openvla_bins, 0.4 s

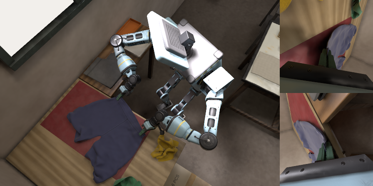R -161 44 1459, -61 67 42, 55 -1 83, 3. L 9 277 1312, -61 65 45, -61 -3 -79, 3. Base. Camera 1364, 0 -44 -90

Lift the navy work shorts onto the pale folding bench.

134 129 139 128 127 126 0 129 105 127 104 158 146 4 128 128 128
